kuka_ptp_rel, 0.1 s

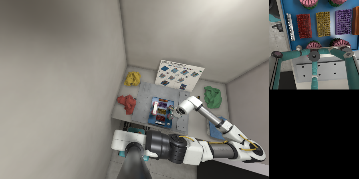R joints 37 86 -52 136 -104 81 -90, 273 -301 912, 0 0 -100, 77 -64 0, 25, tips 0 -18 199, 16 9 199, -16 11 199. Torso joints 407. Base. Camera 44 -1 1909, 40 7 -92, 16 -99 -1

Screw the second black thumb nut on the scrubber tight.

PTP_REL {A1 -0.33, A2 0.02, A3 0.29, A4 0.00, A5 -0.01, A6 -0.02, A7 11.74}
GRIP(9.9)
SET_index({index_x -0.5, index_y -0.5, index_z -1.0})
